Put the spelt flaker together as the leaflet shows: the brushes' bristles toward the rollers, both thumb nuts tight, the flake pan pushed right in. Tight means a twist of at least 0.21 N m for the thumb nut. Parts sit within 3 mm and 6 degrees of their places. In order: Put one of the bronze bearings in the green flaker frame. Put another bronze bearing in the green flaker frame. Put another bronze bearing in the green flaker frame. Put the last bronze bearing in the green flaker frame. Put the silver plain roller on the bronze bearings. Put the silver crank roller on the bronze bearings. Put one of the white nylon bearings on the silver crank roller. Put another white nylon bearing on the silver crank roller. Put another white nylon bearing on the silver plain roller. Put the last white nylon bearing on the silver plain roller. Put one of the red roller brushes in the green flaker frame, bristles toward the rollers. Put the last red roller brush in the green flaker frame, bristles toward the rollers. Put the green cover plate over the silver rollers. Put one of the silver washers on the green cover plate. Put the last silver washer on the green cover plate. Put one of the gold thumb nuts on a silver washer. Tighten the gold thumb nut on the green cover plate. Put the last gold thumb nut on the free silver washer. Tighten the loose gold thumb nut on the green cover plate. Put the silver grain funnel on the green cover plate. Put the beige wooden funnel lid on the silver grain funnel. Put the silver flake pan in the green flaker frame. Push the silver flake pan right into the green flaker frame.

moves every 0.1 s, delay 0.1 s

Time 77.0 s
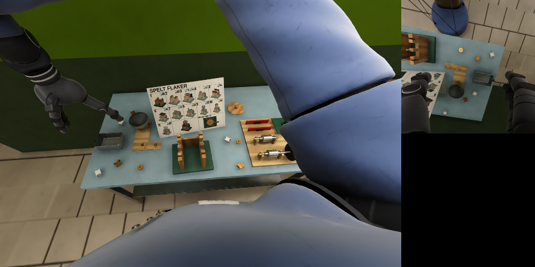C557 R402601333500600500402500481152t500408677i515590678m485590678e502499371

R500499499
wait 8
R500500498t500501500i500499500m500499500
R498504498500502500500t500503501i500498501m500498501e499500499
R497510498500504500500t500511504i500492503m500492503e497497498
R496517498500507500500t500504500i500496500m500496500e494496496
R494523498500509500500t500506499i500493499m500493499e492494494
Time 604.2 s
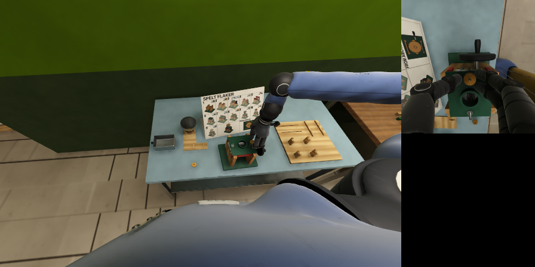C557 R572675355501600500504500400026t500475676i515523678m485524678e670562325

hold
hold
hold
R497493498500499500500t500498500i500502500m500502500
R495487498500498500500t500495500i500505500m500504500e501490501
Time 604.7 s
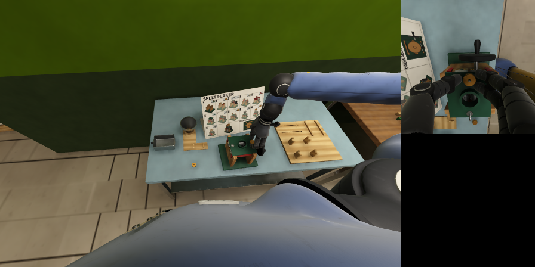C557 R572676355501600500504500400027t500475676i515524678m485524678e670562325

R493480498500496500500m500505500e501483503
R491477498500495500500t500496500i500504500e499481505
R486480496500492500500t500497500i500503500m500504500e496483509
R481485495499488500500t500497500i500503500e491485515
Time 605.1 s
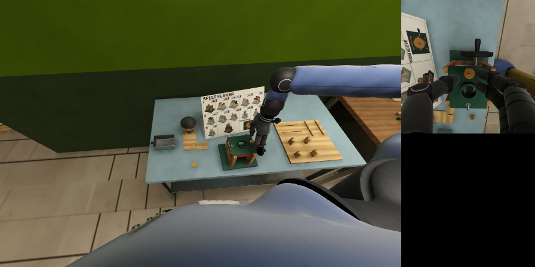C557 R570668355501600501509501400036t500470676i515528678m485528678e669556328

R477491495499485500500t500498500e485486521
R474497494500484500500e481487524
R473499493500484500500e479488525
R472498493500483500500t500499500i500501500m500501500
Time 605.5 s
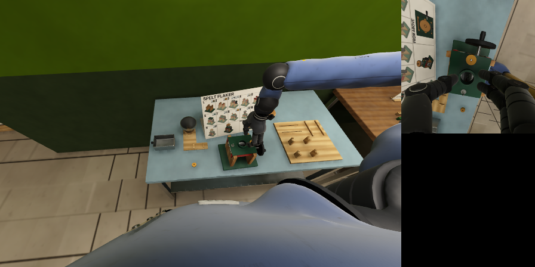C557 R561665353500600500529500404041t500467676i515531678m485531678e662551338

R473499493500483500500e475485527
R473498493500483500500i500501500m500501500e473481527
R473497494500483500500e475488523
R473498493499483500500t500499500i500501500m500501500e477497520
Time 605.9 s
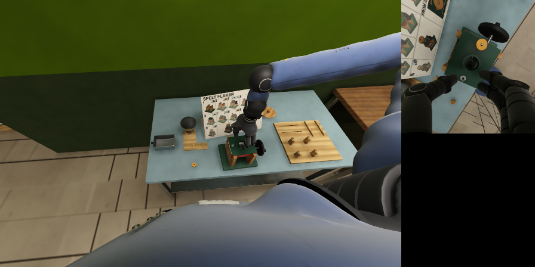C557 R550665351501600501553500415043t500467676i515532678m485532678e649544351

R473498493499484500500e477500519
R473498493500484500500e476500519
R472502493500483500500e475502519
R471505493500483500500
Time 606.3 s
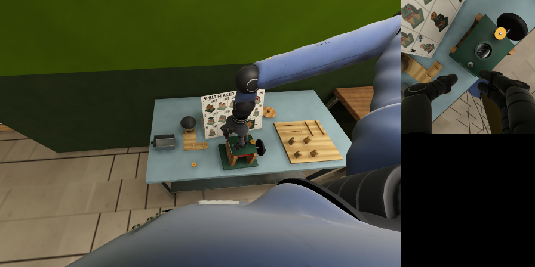C557 R539665348501600500572500431044t500466676i515533678m485533678e637542362

R470509493500483500500
R469511492500484501500
R469512491500484501500
R469512490500483500500e466512517
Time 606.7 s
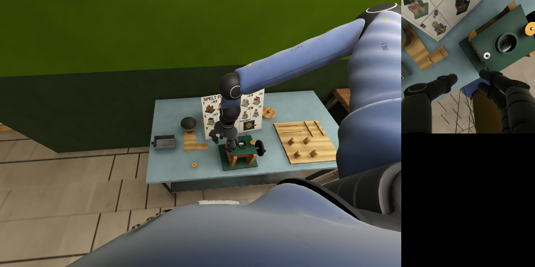C557 R526670346501600500587499451044t500466676i515533678m485533678e622547372

R469511491500483500500e465509516
R469511492500483500500e467510514
R469512491500483501500e468513512
R469512491500483501500
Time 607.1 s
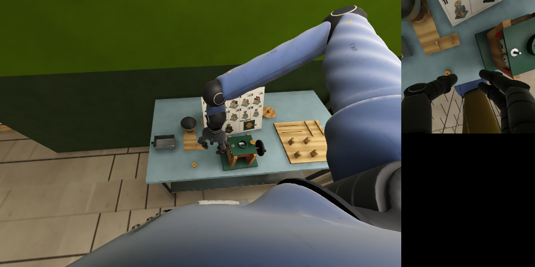C557 R513674343501600500597499475044t500466676i515533678m485533678e604550380

R470512492500484500500
R470512493500485500500
R474519492500487500500
R480524493500490501500
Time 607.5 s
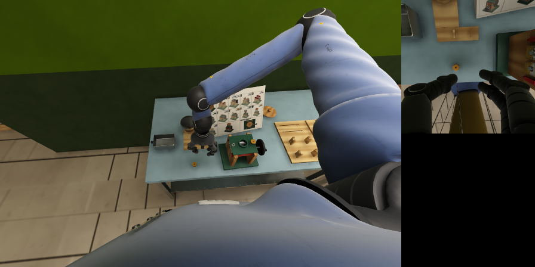C557 R500678340501600500600499499044t500466676i515533678m485533678e588553385

R484528495500493501500
R487529496501495500500e488522499
R488528497501497500500e489520498
R488525496501497501500e492519498
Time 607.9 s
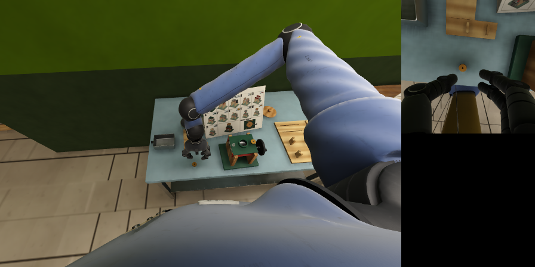C557 R493691338501600500599499511044t500466676i515533678m485533678e579565386

R492524496500497501500
R493520497500498501500
R495517498
R497516498501499500500
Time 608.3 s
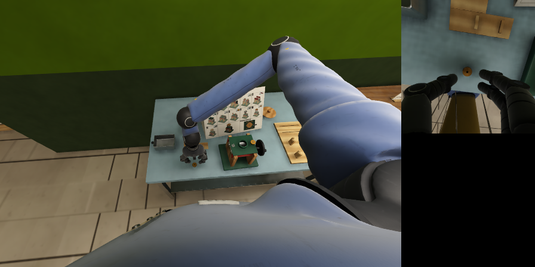C557 R489703337501600500599499515045t500466676i515533678m485533678e575573385

R499513498
R499511499
R499508499
R500505498
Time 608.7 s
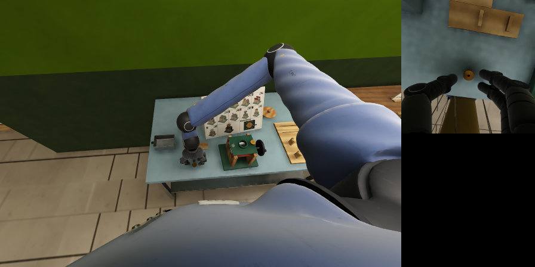C557 R489709337501600500599499516045t500466676i515533678m485533678e574578384

hold
R500500499
hold
hold
